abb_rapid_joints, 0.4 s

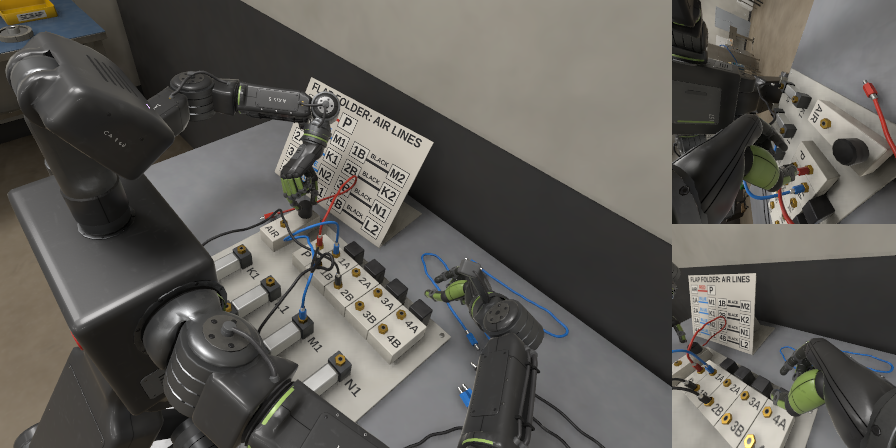R joints 62 74 -66 101 118 -44 11, 478 -247 159, -16 66 -73, 97 24 0, 14, tips 15 27 124, 15 67 125, 6 44 74, -10 40 66, -22 39 60. L joints 88 33 -91 76 -48 102 27, 435 115 136, -6 -52 -85, 99 -15 3, 13, tips 15 -27 124, 15 -67 125, 6 -44 74, -10 -40 69, -21 -39 59. Torso joints 416. Base. Camera -21 -477 826, 48 51 -71, 76 -64 6
T_ROB_R: MoveAbsJ [62.3,74.2,-66.1,101.3,118.3,-44.3,10.7], vmax, fine, tool0;
T_ROB_R: g_MoveTo 13.6;
T_ROB_R: Set_thumb [15.1,26.7,124.3];
T_ROB_R: Set_index [15.3,67.0,125.3];
T_ROB_R: Set_middle [6.4,43.6,74.2];
T_ROB_R: Set_ring [-10.0,40.3,66.2];
T_ROB_R: Set_little [-21.6,39.2,59.7];
T_ROB_L: MoveAbsJ [87.5,32.7,-91.4,75.7,-48.0,101.9,26.9], vmax, fine, tool0;
T_ROB_L: g_MoveTo 13.2;
T_ROB_L: Set_thumb [15.3,-27.0,124.3];
T_ROB_L: Set_index [15.1,-66.8,124.9];
T_ROB_L: Set_middle [6.2,-43.5,73.8];
T_ROB_L: Set_ring [-10.1,-40.0,69.2];
T_ROB_L: Set_little [-21.4,-38.5,59.3];
Set_torso [415.8];
Set_base [0.0,0.0,0.0];

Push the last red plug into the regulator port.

T_ROB_R: g_MoveTo 13.8;
T_ROB_R: Set_thumb [15.3,26.4,124.3];
T_ROB_R: Set_index [15.5,66.3,125.0];
T_ROB_R: Set_middle [6.4,43.6,74.3];
T_ROB_R: Set_ring [-10.0,40.4,66.3];
T_ROB_R: Set_little [-21.5,39.2,59.7];
T_ROB_L: MoveAbsJ [88.1,33.2,-91.2,75.6,-47.6,103.0,26.9], vmax, fine, tool0;
T_ROB_L: g_MoveTo 13.0;
T_ROB_L: Set_thumb [14.8,-26.7,124.2];
T_ROB_L: Set_index [15.0,-66.3,124.9];
T_ROB_L: Set_middle [6.1,-43.7,73.7];
T_ROB_L: Set_ring [-10.1,-40.0,67.2];
T_ROB_L: Set_little [-20.8,-38.7,58.7];
Set_base [-0.1,0.0,0.0];
